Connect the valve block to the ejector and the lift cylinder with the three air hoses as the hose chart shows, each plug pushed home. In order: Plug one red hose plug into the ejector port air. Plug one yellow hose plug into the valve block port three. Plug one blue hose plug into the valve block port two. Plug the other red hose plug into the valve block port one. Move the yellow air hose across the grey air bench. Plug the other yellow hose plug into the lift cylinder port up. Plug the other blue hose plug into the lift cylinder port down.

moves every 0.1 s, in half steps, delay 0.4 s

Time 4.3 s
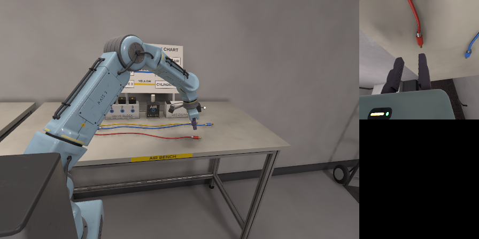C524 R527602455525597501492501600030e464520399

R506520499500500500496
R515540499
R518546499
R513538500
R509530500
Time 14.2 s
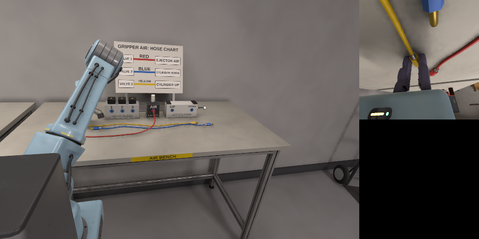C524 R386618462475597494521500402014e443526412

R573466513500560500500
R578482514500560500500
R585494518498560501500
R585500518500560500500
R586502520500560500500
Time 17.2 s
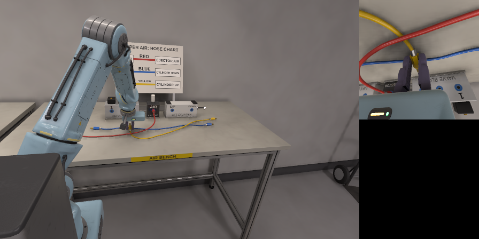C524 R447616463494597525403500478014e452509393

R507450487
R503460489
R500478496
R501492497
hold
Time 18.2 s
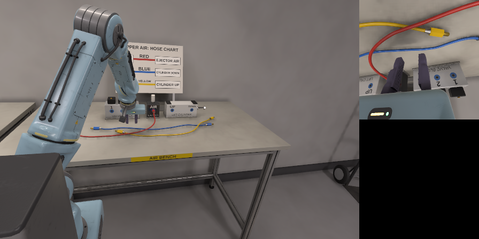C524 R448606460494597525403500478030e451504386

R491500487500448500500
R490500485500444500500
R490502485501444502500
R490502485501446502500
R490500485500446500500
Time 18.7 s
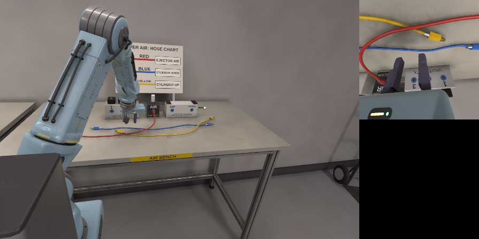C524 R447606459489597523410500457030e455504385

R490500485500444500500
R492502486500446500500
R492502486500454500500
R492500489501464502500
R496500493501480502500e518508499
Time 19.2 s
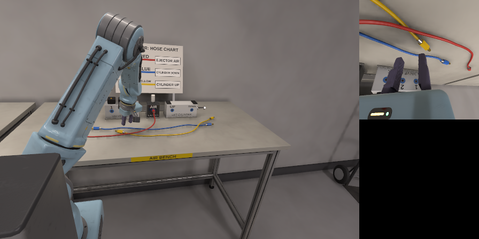C524 R444606455479597514444500417030e465507384

R499500498500494500500e509506500
hold
R500500500
R500504500500500500496
R495520503
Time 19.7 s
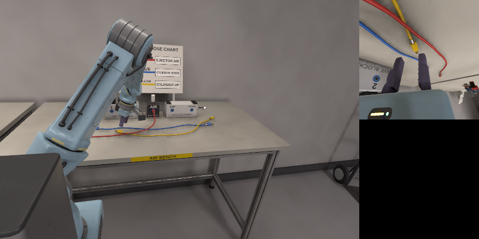C524 R442606452474597506478500402030e471511384

R487538505
R487544505
R488540504
R492532502
R492524502500500500474
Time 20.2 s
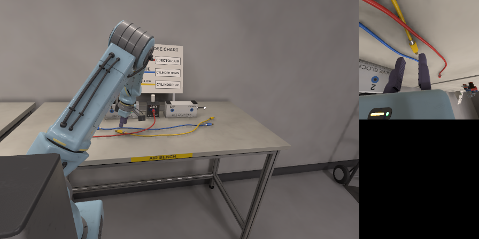C524 R442608452475597505479500402026e471512385

R497512504
hold
hold
hold
hold
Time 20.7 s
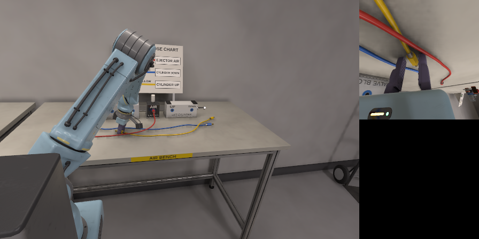C524 R439618453475597505479500402024e471516391

R499482503500508500500
R500464504500518500500
R501454511500532500500
R503454519500544500500
R504460532500550500500
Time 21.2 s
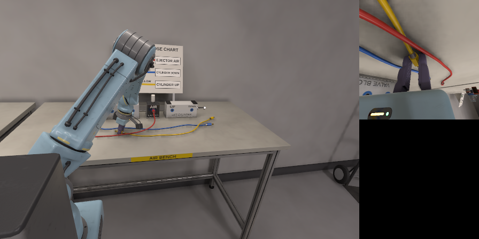C524 R439618453475597505479500402014e471516391

R505470543500552500500
R507484551500552500500
R507494555500554500500
R507502555500554500500
R507504555500552500500
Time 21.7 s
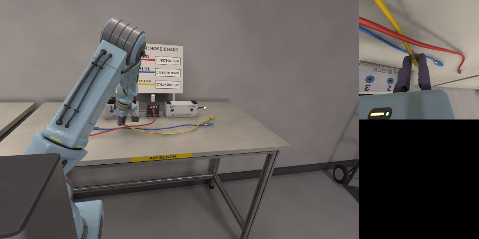C524 R439607458478597513448500414014e464510387

R508504553500552500500
R507506551500548500500
R506506545500534500500
R506506536500522500500
R503504519
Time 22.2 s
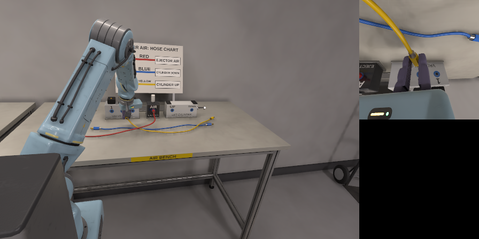C524 R441606472487597522413500450014e455511394

hold
hold
hold
R508498511499502498500
R517498523
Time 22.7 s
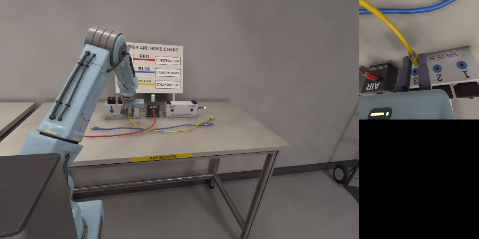C524 R443607483493597525403499477014e449515401

R514500526
R507500526
R499498523
R497500520
R497500520
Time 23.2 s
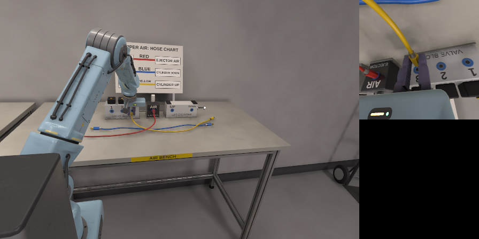C524 R445607486494597525403500477014e449516402

R495500521
R495500523
R495500523
R495500521
R496500518504500500500
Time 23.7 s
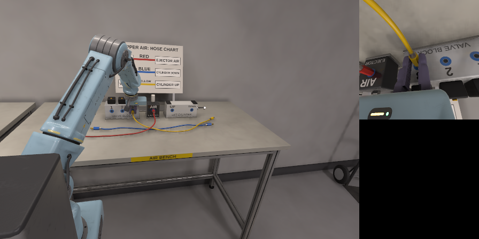C524 R445607491494597524403500477014e449521406

hold
hold
R499500503
R503500496
R502500495
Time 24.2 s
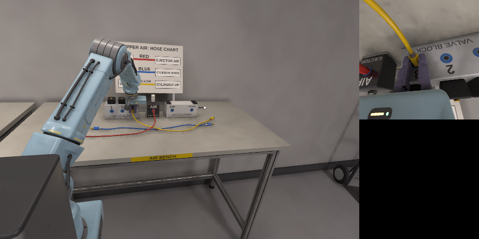C524 R444607494495597524402500478014e448523408

hold
hold
R498498496498500501511
R496498497
hold
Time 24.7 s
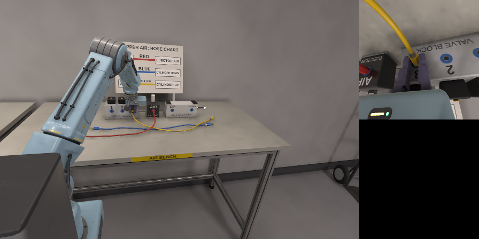C524 R444607494494596526403501477014e448522407

R498500501
hold
hold
hold
hold
R500474484500498500504
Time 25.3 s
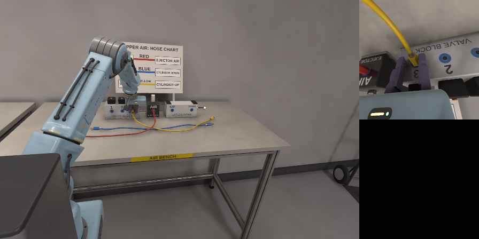C524 R444607494494597525403500477025e448522407

R502450470500492500500
R500444459502476499500
R495458457500460500500
R483468448500448500500
R475478441500442500500
R461494441500442500500
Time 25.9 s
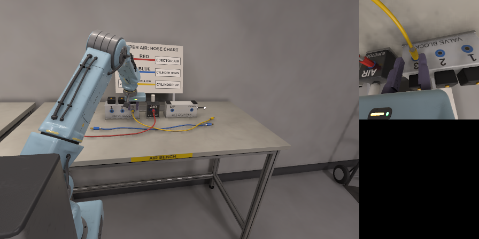C524 R444600489493596525404500473029e448518404

R454508448500442500500e522492481
R444518460500442500500
R442526468498442501500
R440532469498440501500
R443530467500442500500
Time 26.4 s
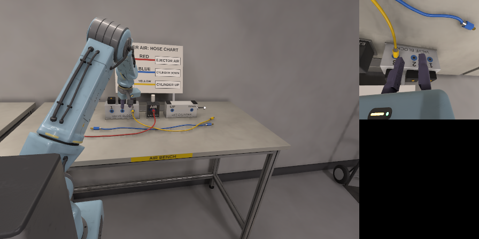C524 R437594475482597519429501429029e454510393

R447530461500442500500
R448528458500444500500
R457524462500452500500
R465518469500462500500
R482510483500480500500
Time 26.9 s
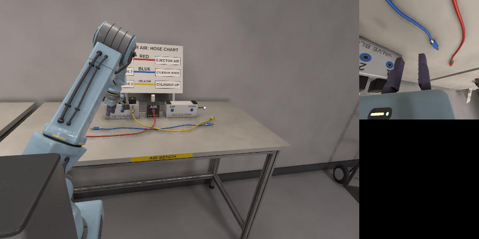C524 R421601465475597506478500402029e457512394

R494504494
R500500500
hold
hold
hold
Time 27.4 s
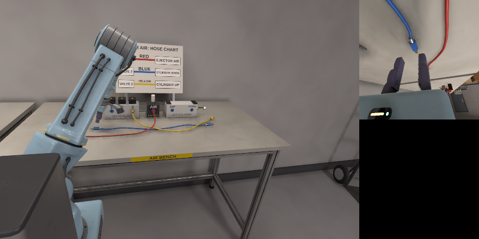C524 R412606457475597497512500401029e457514397

R496522502500498500496
R492542502
R489546501
R490536499
R493530499
R496522500500502500474
R498512501
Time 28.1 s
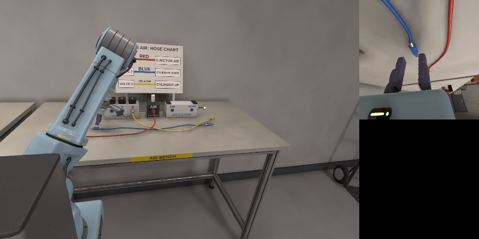C524 R412611457475597497513500401025e457517400

R499504503
R499502503
hold
hold
R499484503500508500500
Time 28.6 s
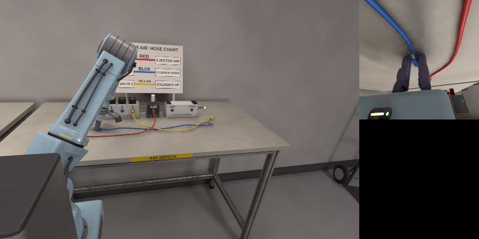C524 R410618457475597497512500401015e456520403

R502468504500520500500
R505458504500536500500
R509458509500550500500
R515460515500556500500
R524468519500556500500
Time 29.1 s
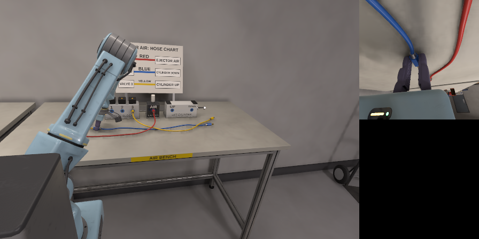C524 R410617458475597497509500400014e456519402

R531480524500556500500
R535490527500556500500
R535496531500558500500
R535502531500556500500
R533504532500556500500
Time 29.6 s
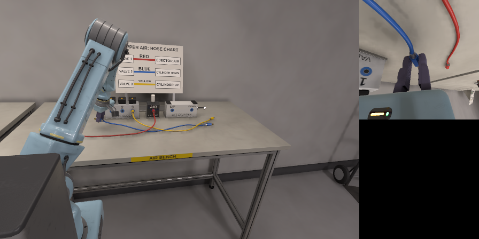C524 R413606461476597509465500406014e451510395

R531504536500556500500
R529504537499556498500
R525506534499552498500
R523506533500540500500
R518504529500524500500
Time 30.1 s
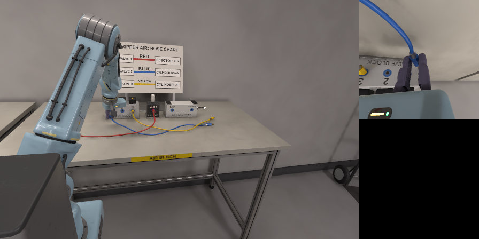C524 R423606469483597520422500438014e446509394

R510502518500512500500
R503500505
hold
hold
R508500511
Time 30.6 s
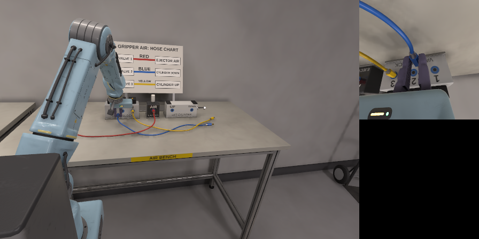C524 R429607478493597525403500475014e439511399

R514500522
R513500527
R505498527
R502500524
R497502520
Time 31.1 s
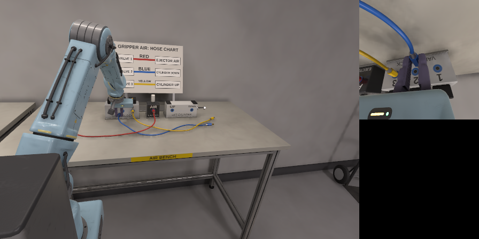C524 R430607480494597525403500477014e440512400

R494500519
R495500521
R495500523
R495500523
R494500522502500499500
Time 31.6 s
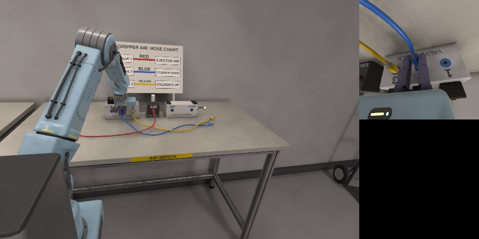C524 R432607487494597525403500476014e440516404

hold
R498500513
hold
hold
R499500503
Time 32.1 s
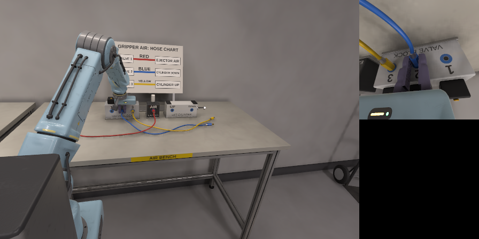C524 R431607490494597523403500477014e439519407

R500500496
R502500495
Re510498497
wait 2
R498500496500500500511
R495500498
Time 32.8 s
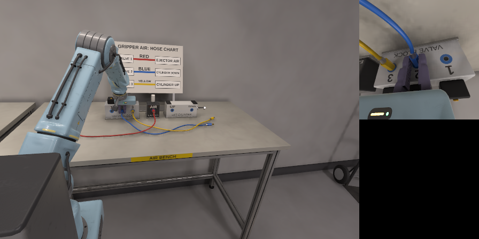C524 R431607490494597525403500477014e439518406

hold
hold
hold
hold
hold
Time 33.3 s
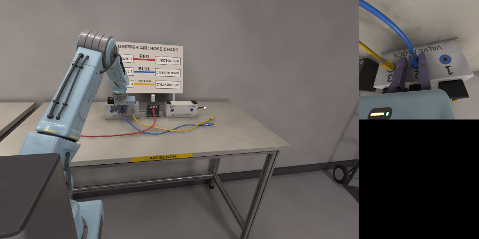C524 R431607490494597525403500477026e440518406

R502472483500498500505
R501446463500494500500
R491434437500478500500
R471446422500460500500
R439472417500452500500
R408498423498448501500
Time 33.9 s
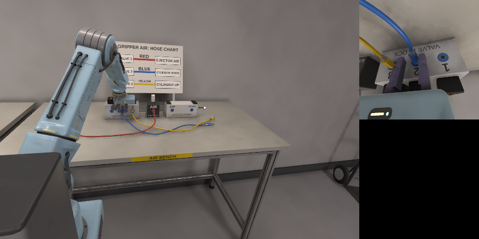C524 R431603488494597525403500476030e440517404

R387514438498446501500
R380518451500446500500
R379524457500446500500
R380528458500446500500
R385530455500448500500
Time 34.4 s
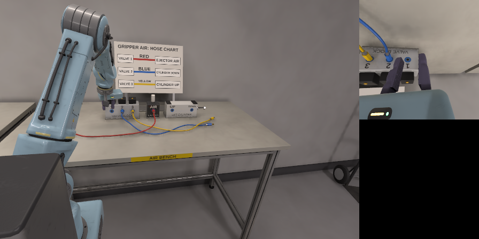C524 R415595467484597520420500440030e441504389

R390534453500452500500
R411532457500460500500
R436526466498470501500
R464514481499484503500
hold
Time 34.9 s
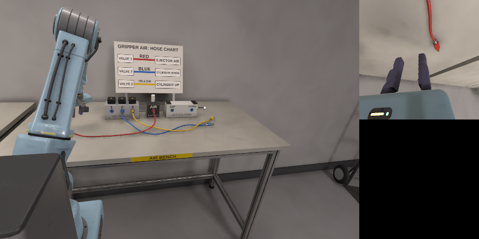C524 R383602455477597510459500409030e433506393

hold
R500500500
R500504500500500500495
R498520501
R496538502
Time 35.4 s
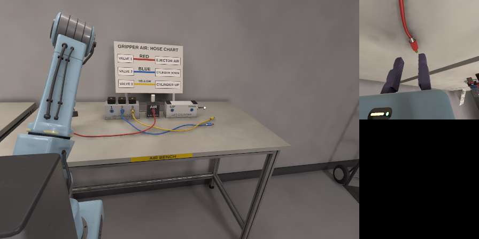C524 R371607449475597506477500403030e428509397

R495544503500502500500
R494538501
R494530501
R496522502500500500474
R499512503
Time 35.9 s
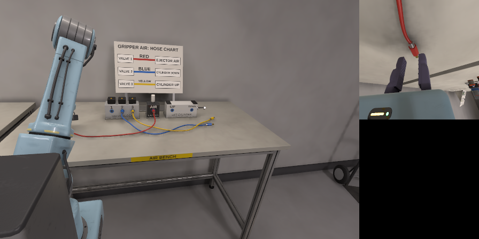C524 R370612449475597506477499403025e427511399

hold
R498502501
hold
hold
R505474504500510500500
